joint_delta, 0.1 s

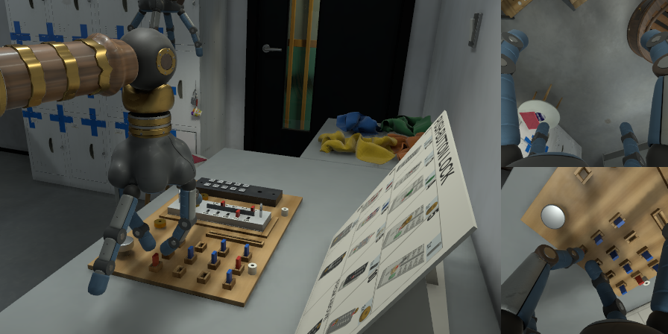R joints 46 74 -92 105 73 -92 73, 663 -189 55, 1 0 -100, 97 -25 1, 9, tips 0 -14 179, 144 0 160, 0 15 179, -146 0 157. L joints -20 97 80 118 -101 -95 -10, 489 542 285, 0 0 -100, 0 -100 0, 195, tips 0 110 179, 110 0 179, 0 -110 179, -110 0 179. Torso joints 305. Camera 839 -767 402, -5 94 -34, 100 7 3

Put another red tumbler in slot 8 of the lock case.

R505492491497494502495499t500500500i504500497m500500500 L500500500500500500500500
